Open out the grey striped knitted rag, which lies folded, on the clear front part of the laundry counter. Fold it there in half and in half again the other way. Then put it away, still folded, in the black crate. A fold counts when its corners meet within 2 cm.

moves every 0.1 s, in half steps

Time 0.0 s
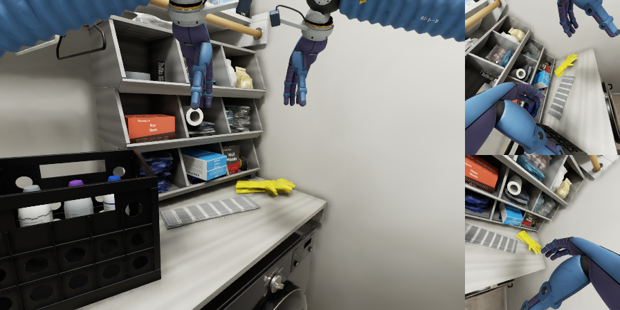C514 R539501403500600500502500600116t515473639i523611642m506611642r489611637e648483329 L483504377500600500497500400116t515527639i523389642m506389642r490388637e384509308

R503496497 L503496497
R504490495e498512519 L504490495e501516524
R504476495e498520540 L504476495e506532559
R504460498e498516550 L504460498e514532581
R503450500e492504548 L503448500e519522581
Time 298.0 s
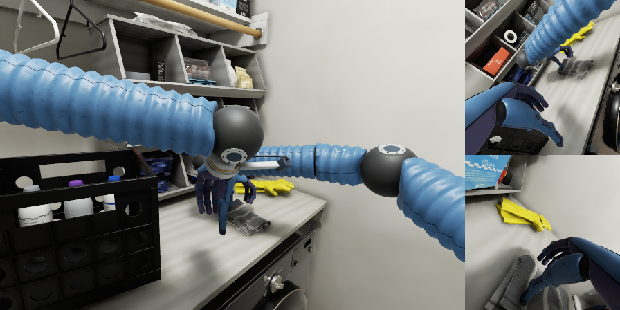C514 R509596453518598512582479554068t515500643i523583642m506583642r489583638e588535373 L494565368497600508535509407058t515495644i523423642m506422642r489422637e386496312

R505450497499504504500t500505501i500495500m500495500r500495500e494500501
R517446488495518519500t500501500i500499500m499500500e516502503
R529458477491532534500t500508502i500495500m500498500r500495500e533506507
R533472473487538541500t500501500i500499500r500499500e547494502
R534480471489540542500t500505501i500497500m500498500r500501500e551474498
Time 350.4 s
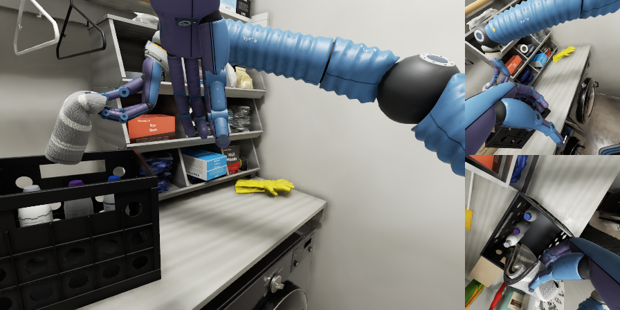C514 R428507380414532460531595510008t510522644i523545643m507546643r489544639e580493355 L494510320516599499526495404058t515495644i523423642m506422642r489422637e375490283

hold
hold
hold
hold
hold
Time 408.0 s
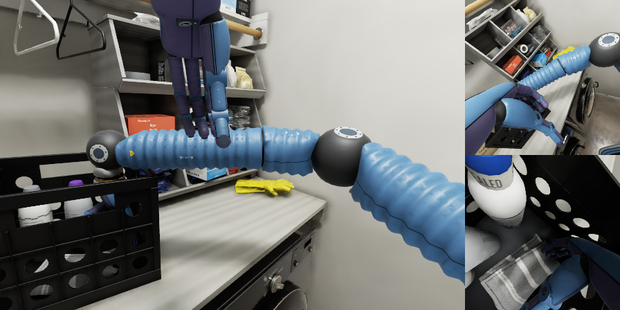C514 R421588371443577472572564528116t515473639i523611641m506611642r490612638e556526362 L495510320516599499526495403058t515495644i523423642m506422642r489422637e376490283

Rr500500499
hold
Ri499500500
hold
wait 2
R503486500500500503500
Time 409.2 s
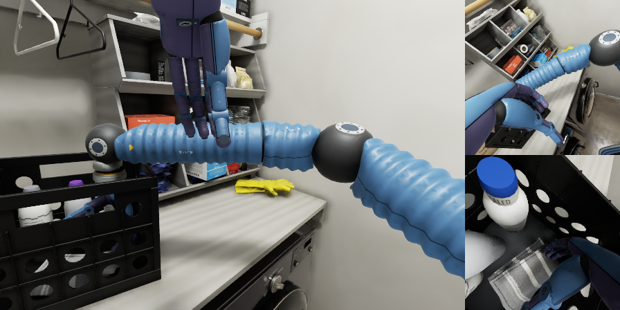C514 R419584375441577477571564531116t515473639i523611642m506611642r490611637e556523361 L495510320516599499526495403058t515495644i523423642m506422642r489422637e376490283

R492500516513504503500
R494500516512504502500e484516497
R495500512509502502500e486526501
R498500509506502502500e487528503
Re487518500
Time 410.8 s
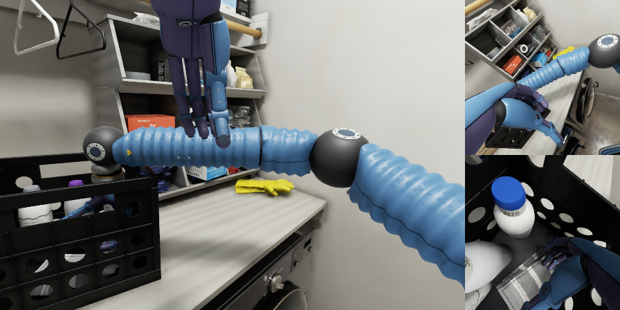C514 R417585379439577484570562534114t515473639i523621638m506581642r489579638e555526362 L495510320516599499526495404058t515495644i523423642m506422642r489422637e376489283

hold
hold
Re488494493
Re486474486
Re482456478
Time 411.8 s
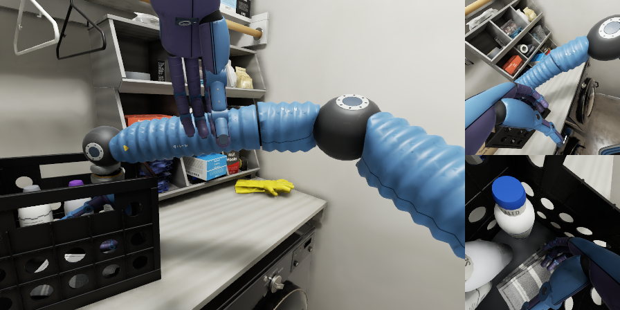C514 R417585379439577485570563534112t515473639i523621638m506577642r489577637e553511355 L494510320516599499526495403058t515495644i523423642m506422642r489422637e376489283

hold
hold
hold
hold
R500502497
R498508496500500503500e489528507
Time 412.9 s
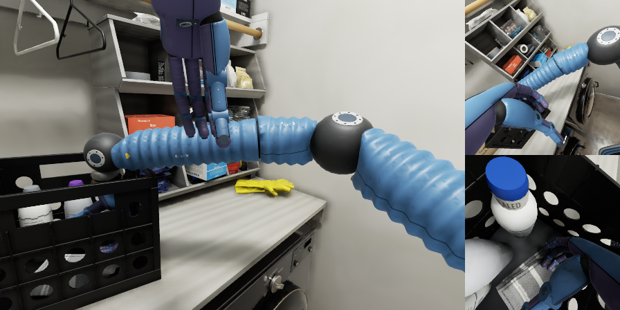C514 R416589379438576483569564533112t515473639i523622638m506577642r489577637e554519359 L495510321516599499526495403058t515495644i523423642m506422642r489422637e376489283

R509498486494500498500e494534508
R506498487494500498500e492536506
R505496491e491532505
hold
R504496495
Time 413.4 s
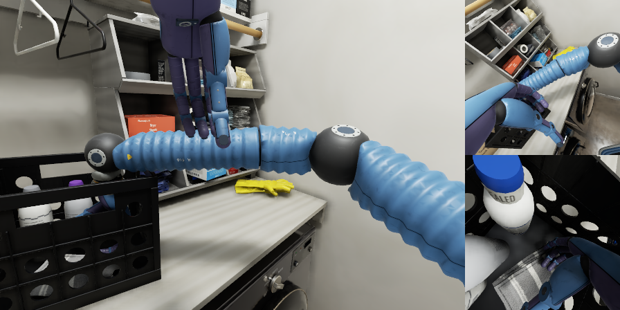C514 R417589377439576480570564530112t515473639i523621638m506577642r489577637e555525361 L495510320516599499526495403058t515495644i523423642m506422642r489422637e376490283

hold
hold
hold
R504498495497500500500e489518501
R504496493e489528504
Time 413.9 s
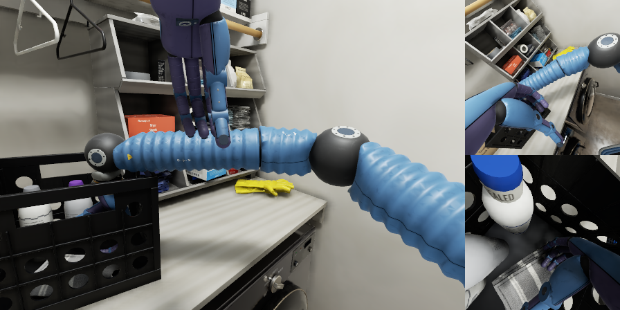C514 R417589376439576479570565530112t515473639i523621638m506577642r489577637e555525361 L495510320516599499526495403058t515495644i523423642m506422642r489422637e376490283

R504496493497500500500e491532505
R505496494498500499500e487528503
R504486498e490518500
R502480501503500500500e487502494
R501480506504500501500
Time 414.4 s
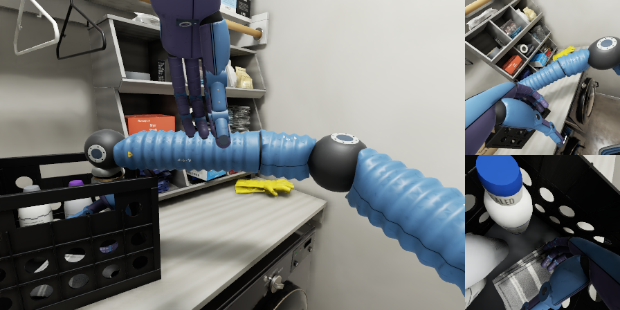C514 R417587376439577479571564530112t515473639i523622638m506577642r489577637e555529362 L495510320516599499526495404058t515495644i523423642m506422642r489422637e376490283

R498482509507500501500
R497488513509500502500
R497490513509500502500
R498494512509500502500
R499494507507500501500
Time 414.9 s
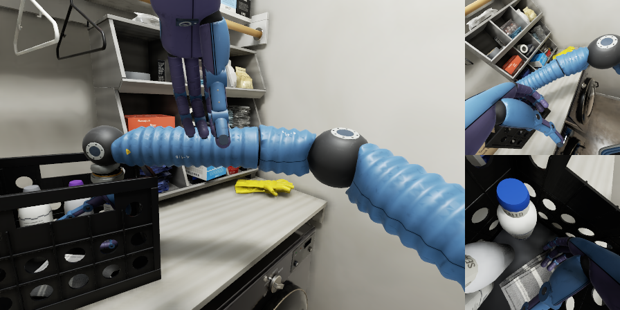C514 R416585380438577485570563535112t515473639i523622638m506577642r489577637e554526361 L495510320516599499526495403058t515495644i523423642m506422642r489422637e376490283

hold
hold
hold
R504484493496498502500t500510503i500486504m500497500r500497500
R506472484492496504500t500513503i500482504
R507466479489496504500t500513504i500482503
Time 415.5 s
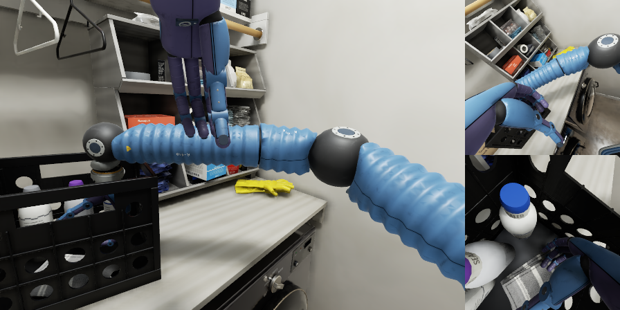C514 R416582379438576482569564534096t515481641i523609642m506575642r489575637e555526361 L494510320516599499526495403058t515495644i523423642m506422642r489422637e376490283

R503464477489496504500t500510501i500488500
R498464477489494507500t500511500i500489500
R492464478488494511500t500513499i500489500
R488464480489494514500t500512500i500489500
R488466480489494514500t500509501i500490500
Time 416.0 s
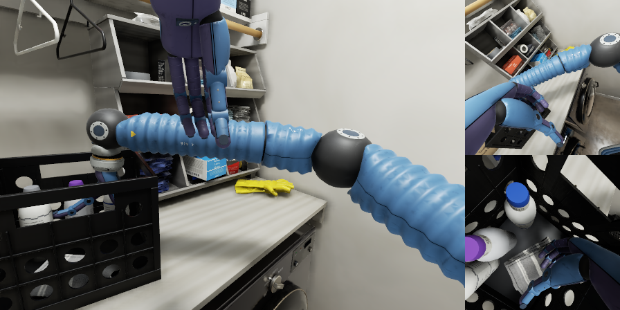C514 R414574373433569472562572530069t515498642i523590642m506574642r489575637e557527362 L494510320516599499526495403058t515495644i523423642m506422642r489422637e376490283

R485466480490494515500t500508501i500490500e494502498
R484468482490496515500i500490500e492488494
R486468483490496515500t500505500i500495500e493496496
R488472483491496514500t500503500i500495500e493508499
R493482486494496511500t500502500i500499500m500499500e490508500
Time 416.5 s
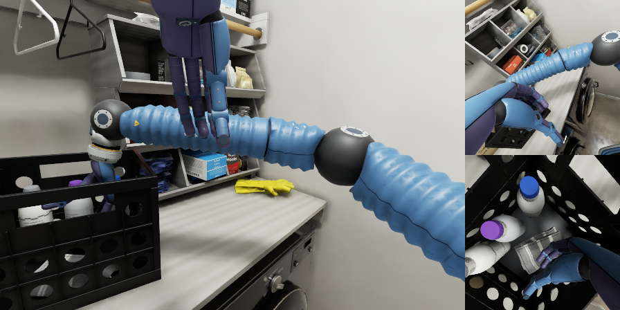C514 R409566369427557463551582526052t515509644i523577642m506574642r489575637e558526363 L495510320516599499526495403058t515495644i523423642m506422642r489422637e376490283

R495488491t500499500i500496500m499500500e489498494
R499490494499500504500i500498500e488494495
R501494496e490502497
hold
hold
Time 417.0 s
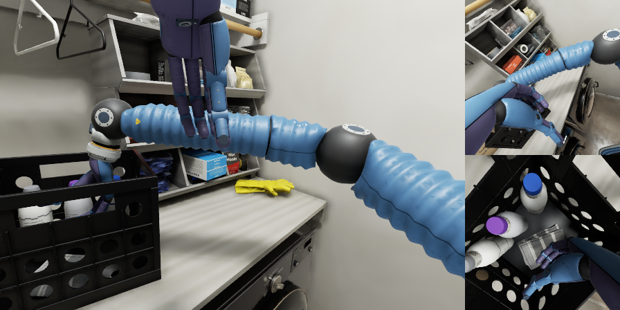C514 R408564368425554462548584525051t515508644i523574642m505574642r489575637e558524362 L495510320516599499526495403058t515495644i523423642m506422642r489422637e376490283

hold
Ri499516501m501503500r500503500
Ri499517501
Ri499517500
Ri500517499m500501500
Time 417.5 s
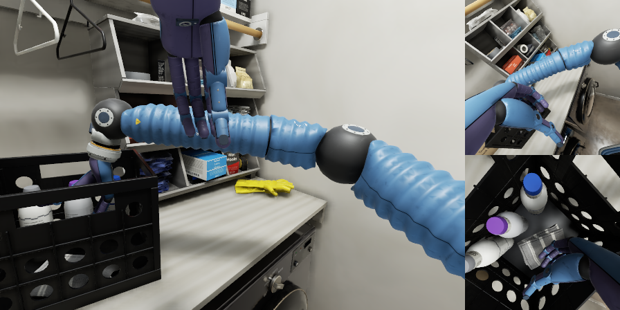C514 R408564368425554462548584525062t515508644i522593643m506577642r489577637e558524362 L495510320516599499526495403058t515495644i523423642m506422642r489422637e376490283

Ri501517498
Ri501517497
Ri501516496
Ri501512497
Ri500509498
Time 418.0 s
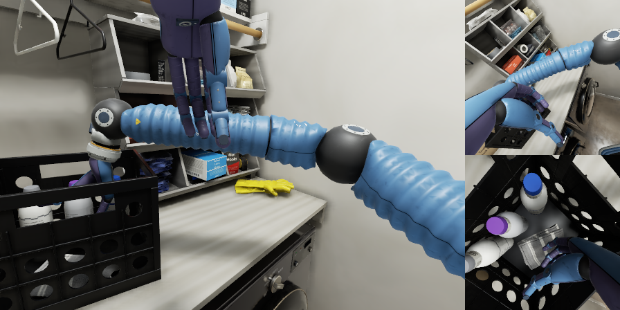C514 R408564368425554462548584525075t515508644i524619638m506577642r489577637e558524362 L495510320516599499526495403058t515495644i523423642m506422642r489422637e376490283

Ri500506499
Ri500505499
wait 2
R507502501503500497500i500501500
R513508506505502491500
R518516510507504488500
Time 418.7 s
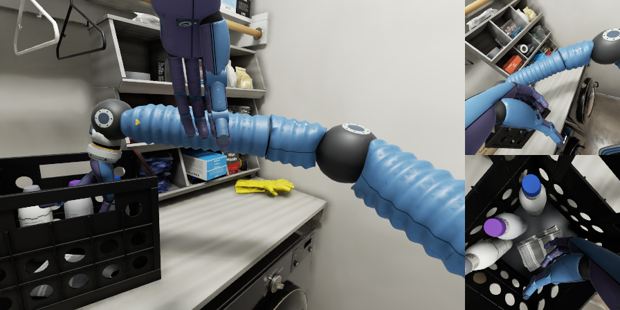C514 R409566369427557463551582526078t515508644i524626637m506577642r489577637e558524362 L495510320516599499526495403058t515495644i523423642m506422642r489422637e376490283

R523524513510506485500
R523528516511506483500
R523528516512506482500
R521526515513506485500
R517526514511506486500
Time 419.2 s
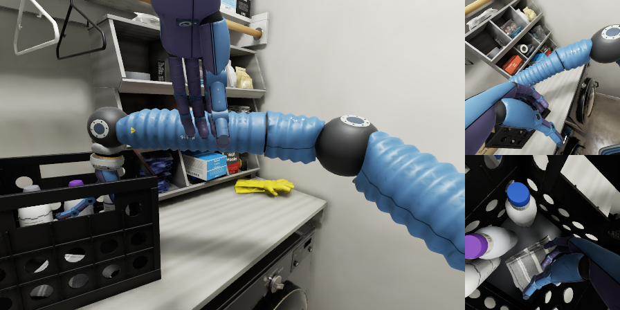C514 R414574373433569472562572530078t515508644i524626637m506577642r489577637e557520360 L495510320516599499526495403058t515495644i523423642m506422642r489422637e376490283

R515524513509506489500
R511526512508504491500e478520498
R510524510508504494500e481536505
R507526511508504494500e480532502
R506522508507504495500e481518498
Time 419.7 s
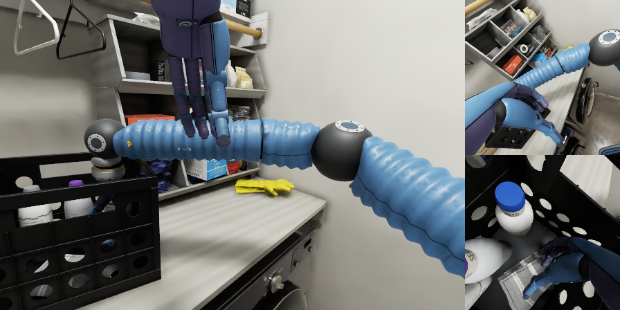C514 R417582378439577481570564533078t515508644i524626637m506577642r489577637e555523361 L495510321516599499526495404058t515495644i523423642m506422642r489422637e376490283

R505516507505502497500
R504508501504502498500
hold
hold
hold
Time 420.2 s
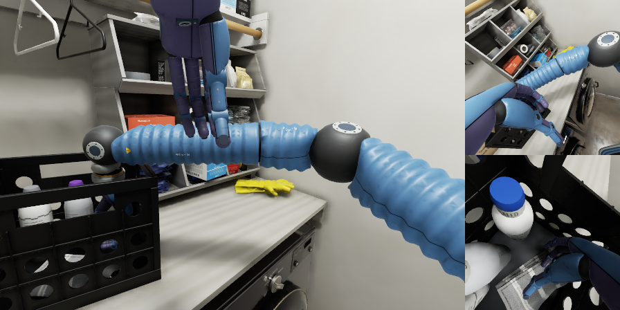C514 R418585379440578484572561533078t515508644i524626637m506577642r489577637e554523360 L495510320516599499526495403058t515495644i523423642m506422642r489422637e376490283

Re485498493
Re483478486
Re481462479
Re479456475
Re481464476
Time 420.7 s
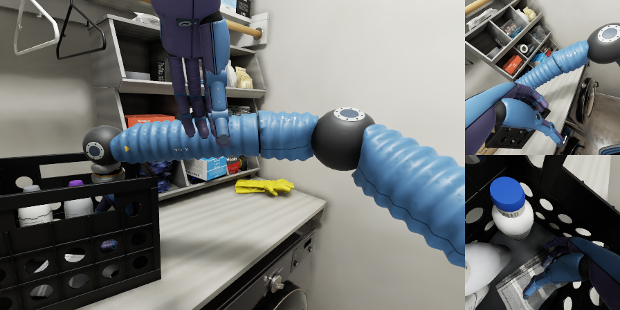C514 R418585379440578484572561533078t515508644i524626637m506577642r489577637e553515357 L495510320516599499526495403058t515495644i523423642m506422642r489422637e376489283

hold
hold
hold
R504504498
R504510495e486528507
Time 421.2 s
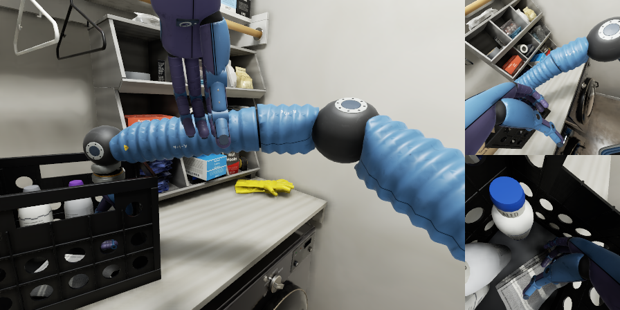C514 R418586379440578484572561533078t515508644i524626637m506577642r489577637e553512356 L495510321516599499526495403058t515495644i523423642m506422642r489422637e376489283

R504514495498500499500e490538510
R504512495e491540511
R504508493497500500500e492536509
R507504488496500499500e494536511
R510500485494500498500e492534509
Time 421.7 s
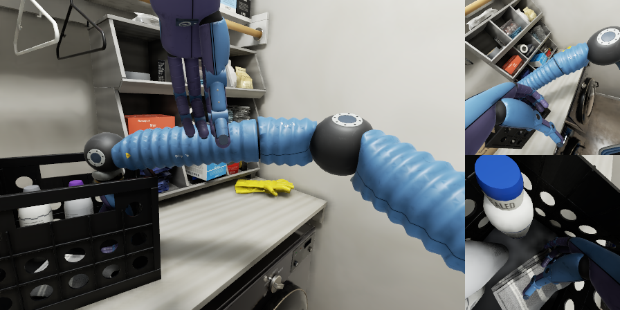C514 R418589378441579482572561532078t515508644i524626637m506577642r489577637e554520359 L494510320517599499526495404058t515495644i523423642m506422642r489422637e376490283

R508494484493500499500e492534509
R507496485493500499500e494534508
R506496489e492532506
R505496494498498499500
hold
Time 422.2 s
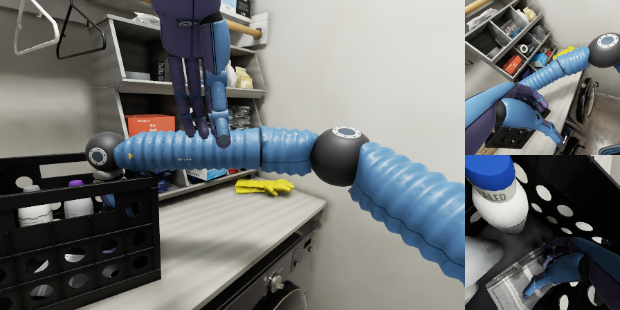C514 R420589376442578478573562529078t515508644i524626637m506577642r489577637e555526362 L495510320516599499526495403058t515495644i523423642m506422642r489422637e376490283

hold
R498492496500500503500
R495486496501500506500
R494482498501500506500
R493480499501500506500
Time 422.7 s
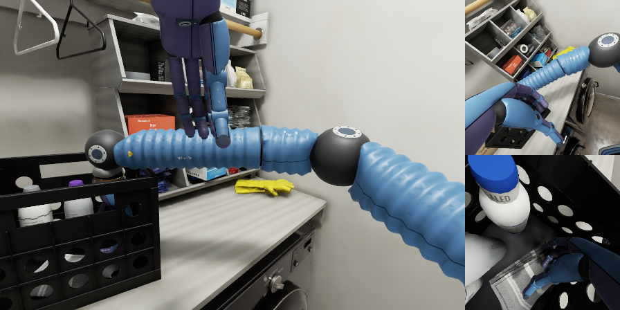C514 R418587375440577478571564530078t515508644i524626637m506577642r489577637e555525362 L495510320516599499526495403058t515495644i523423642m506422642r489422637e376489283

R493482499501500506500
R494484498501500506500
hold
hold
hold
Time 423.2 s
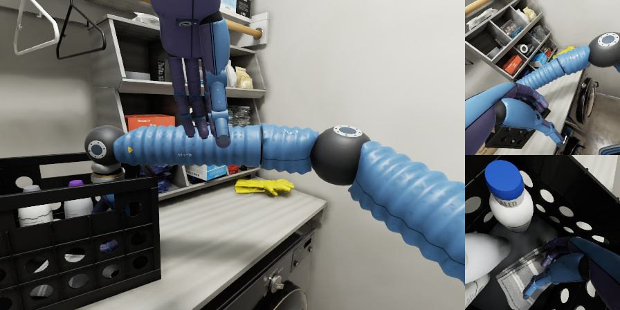C514 R417585376438575478569566530078t515508644i524626637m506577642r489577637e555525361 L495510320516599499526495403058t515495644i523423642m506422642r489422637e376490283

Ri501516491
hold
Ri501515491
Ri501508494
hold
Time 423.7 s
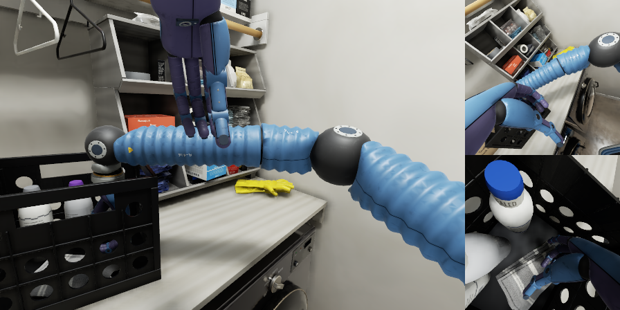C514 R417585376438575478569566530088t515508644i525645626m506577642r489577637e555525361 L495510320516599499526495403058t515495644i523423642m506422642r489422637e376490283

hold
hold
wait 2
Re489490491
Re484472484
R503494497e482456478
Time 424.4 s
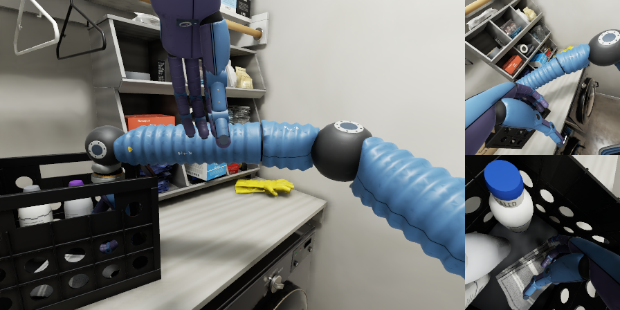C514 R417585376437575478569566530089t515508644i526647624m506577642r489577637e555521360 L495510321516599499526495404058t515495644i523423642m506422642r489422637e376490283

Re480452474
Re479454472
Re480462474
hold
hold
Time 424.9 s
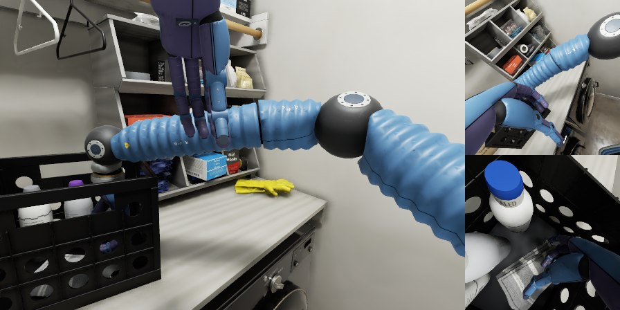C514 R417585375437575478569566530089t515508644i526647624m506577642r489577637e553509355 L494510320516599499526495403058t515495644i523423642m506422642r489422637e376490283

hold
R497498497500500503500
R493498496501500506500e489526507
R491502495501500506500e493538512
R493504496501500506500e493538512
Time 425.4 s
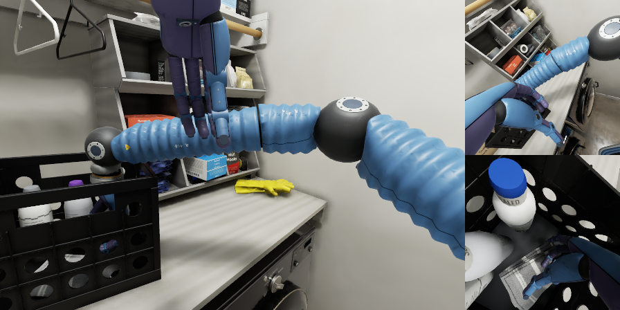C514 R415585375435573478567568530089t515508644i526647624m506577642r489577637e554513356 L495510320516599499526495403058t515495644i523423642m506422642r489422637e376490283

R495506496e491538511
R501508493499500502500e491538511
R505504488494500501500e494536511
R507498485493500499500e494538511
R507494488493500499500e494532508
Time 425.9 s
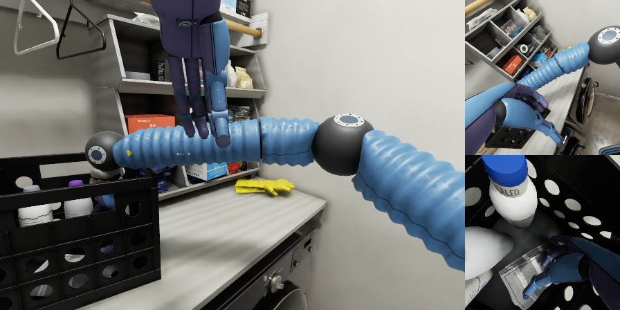C514 R414587374435572476566570528089t515508644i526647624m506577642r489577637e555520360 L495510320516599499526495403058t515495644i523423642m506422642r489422637e376489283

R506498489e492530506
Re489524504
hold
hold
hold
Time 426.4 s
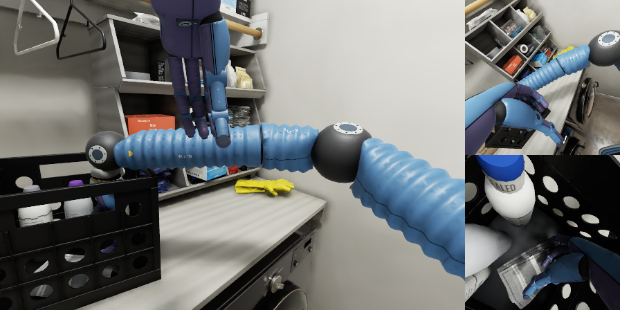C514 R415587373435572475567570527089t515508644i526647625m506577642r489577637e555523361 L495510320516599499526495403058t515495644i523423642m506422642r489422637e376490283

R503484497e489518501
R503470497500500500500e487524503
R504466495498500499500e487518500
R505472491496500499500
R505482481493500499500
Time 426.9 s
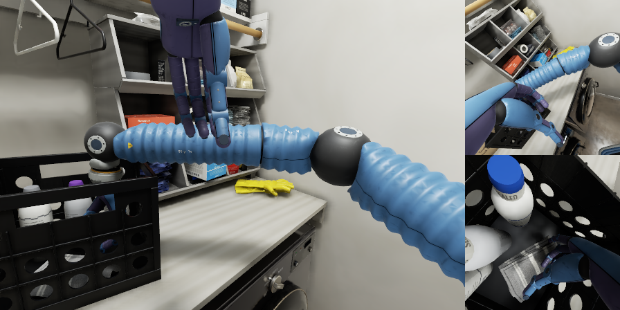C514 R415582372435572474567570526089t515508644i526647624m506577642r489577637e555525362 L495510321516599499526495403058t515495644i523423642m506422642r489422637e376490283

R507488475490500500500
R506494477490500500500
R505500481492500501500
R505508488
R503514497
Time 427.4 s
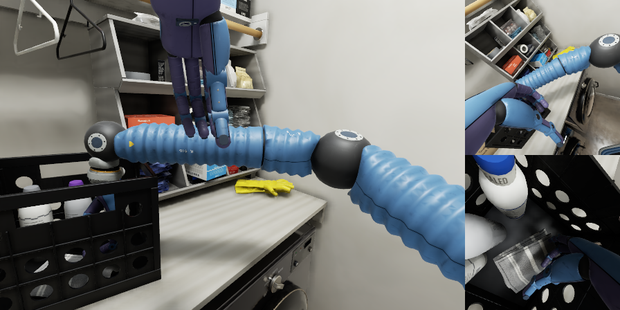C514 R416582367436570469567571520089t515508644i526647624m506577642r489577637e556527363 L495510320516599499526495403058t515495644i523423642m506422642r489422637e376490283

R499510504503500500500
R496504507506500502500
R495498512507500504500
R495496512509500505500
R497496510507500504500
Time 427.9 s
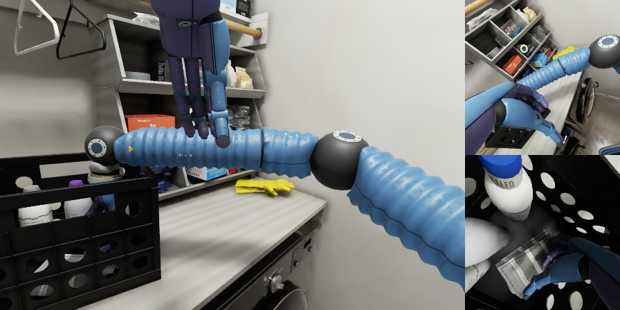C514 R414584370434570472566571524089t515508644i526647624m506577642r489577637e556528362 L494510320516599499526495403058t515495644i523423642m506422642r489422637e376490283

R498496509506500502500
R499496504504500501500
hold
hold
hold
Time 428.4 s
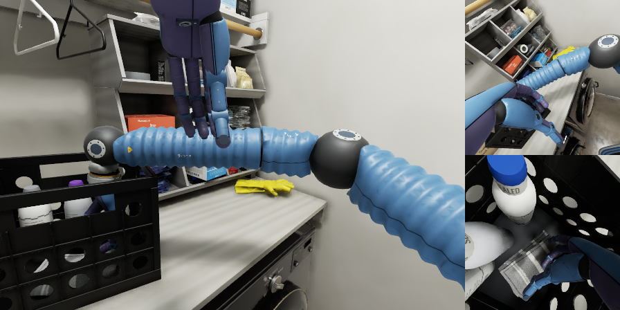C514 R414584372434570474565571526089t515508644i526647624m506577642r489577637e555527362 L494510320516599499526495403058t515495644i523423642m506422642r489422637e376490283

R503488503503500500500
R501480508507500501500
R497484513509500502500
R496496515510500503500
R494504516510502503500
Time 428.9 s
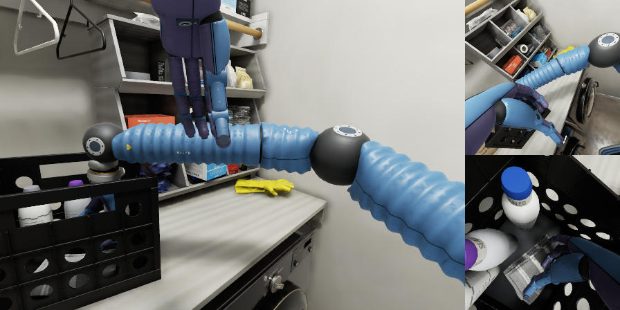C514 R412582376433571479564570531089t515508644i526647624m506577642r489577637e555525361 L495510320516599499526495403058t515495644i523423642m506422642r489422637e376490283

R494506516510502503500
R495504512
R498500506506500502500
hold
hold
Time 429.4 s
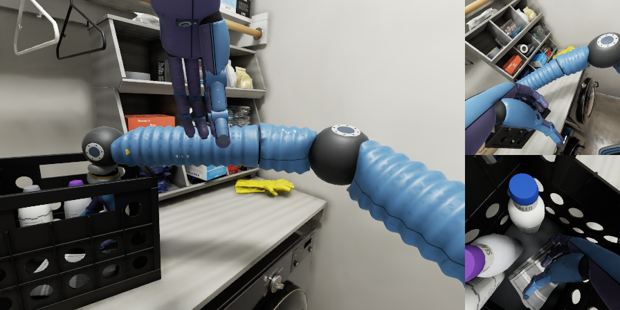C514 R411584378432571483563569534089t515508644i526647624m506577642r489577637e554525361 L495510320516599499526495404058t515495644i523423642m506422642r489422637e376490283

hold
hold
hold
Re483486489
Re484466482
Re482458478
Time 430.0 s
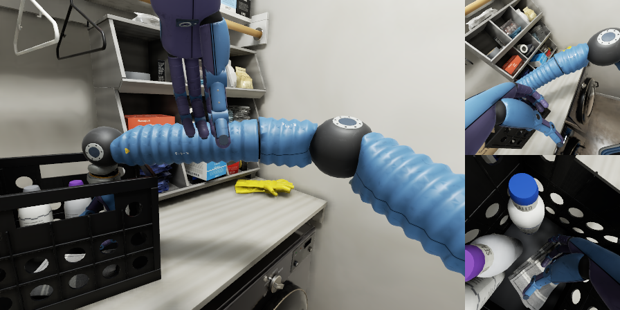C514 R411584378431571483563570534089t515508644i526647624m506577642r489577637e554520359 L494510321516599499526495404058t515495644i523423642m506422642r489422637e376490283

Re479458475
Re480472481
R503496500
hold
hold
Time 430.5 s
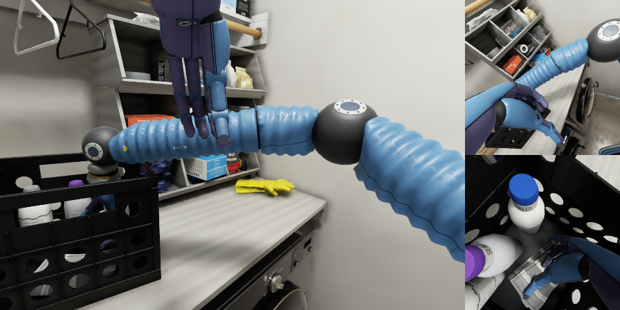C514 R411584379432571483563569534089t515508644i526647624m506577642r489577637e553513356 L495510320516599499526495403058t515495644i523423642m506422642r489422637e376489283

hold
hold
R504502495
R504510495e489530507
R503514497e491540511
R503514497498500499500e491544511
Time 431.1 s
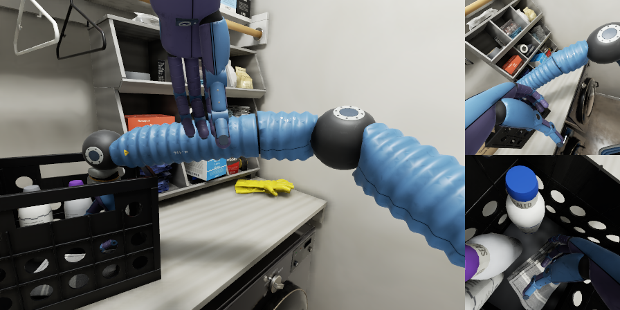C514 R411586378432571483563569534089t515508644i526647624m506577642r489577637e553517358 L494510320516599499526495403058t515495644i523423642m506422642r489422637e376490283

R506506492496500499500e492534509
R511500486494500498500e495532509
R514496483493500496500e495532509
R512496482493500496500e494534508
R511494483491500498500e494532508
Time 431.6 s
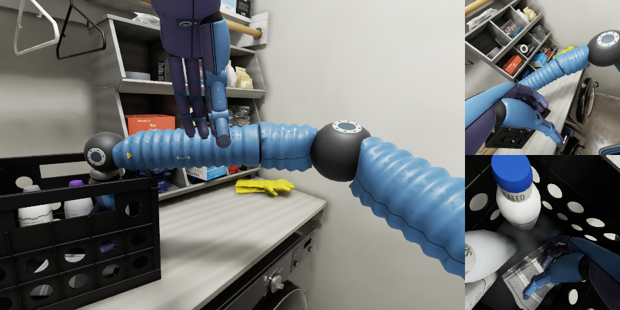C514 R413587376433572479565569530089t515508644i526647625m506577642r489577637e555523361 L495510320516599499526495403058t515495644i523423642m506422642r489422637e376489283

R510498485491500498500e494536508
R509496489494500498500e491530505
R508498491e491532505
R505496494497500500500e490522502
Re488512498
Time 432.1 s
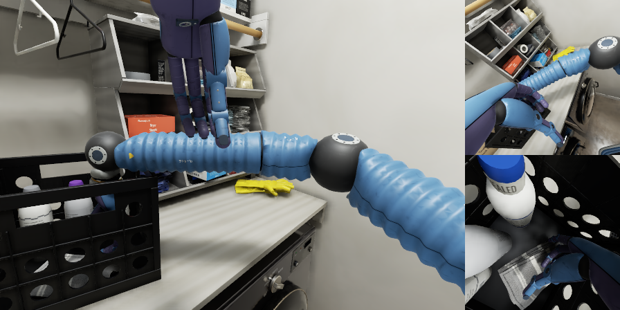C514 R415587373435572476566570527089t515508644i526646625m506577642r489577637e556529363 L494510320516599499526495403058t515495644i523423642m506422642r489422637e376490283

hold
hold
R503496497
R503490497500500500500
R503478497
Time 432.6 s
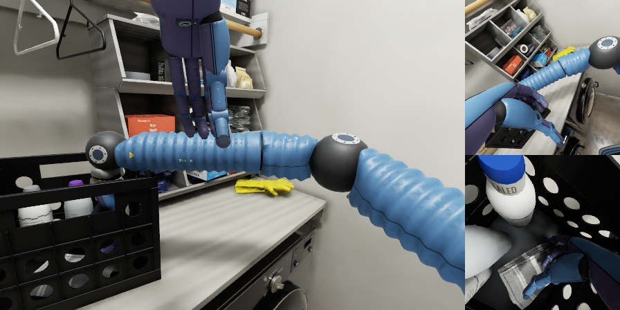C514 R415587373435572476567570527089t515508644i526646625m506577642r489577637e556529363 L495510320516599499526495403058t515495644i523423642m506422642r489422637e376490283

R501468496498500499500
R504468493
R504474485494500501500
R508482478490500500500
R507492475488500498500
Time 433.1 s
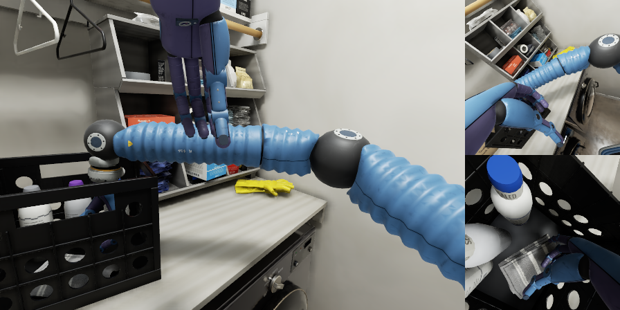C514 R415581371435571473567570524089t515508644i526646625m506577642r489577637e556527362 L495510320516599499526495403058t515495644i523423642m506422642r489422637e376490283

R506496477490500500500
R504504485
R502512491497500500500
R501514498500500500500
R499508504504500501500
